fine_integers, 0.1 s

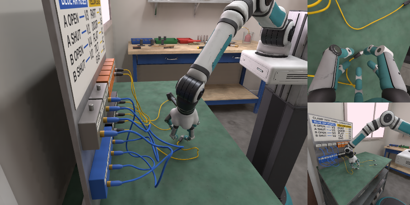R 529 330 61, -1 -43 -90, -92 35 -16, 50, tips 0 -33 146, 32 -10 147, 19 26 146, -19 27 147, -31 -10 147. Base. Camera 638 1001 520, 1 -90 -45, -100 -1 1
52923,33044,6105,15700,-23701,5306,4978,0,-3307,14643,3166,-1035,14682,1945,2628,14637,-1941,2656,14685,-3122,-981,14663,0,0,0

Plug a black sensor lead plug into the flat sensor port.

52512,31327,4499,14202,-24663,5669,4967,0,-3257,14636,3108,-991,14674,1896,2615,14630,-1893,2597,14684,-3090,-976,14662,2,-1,1
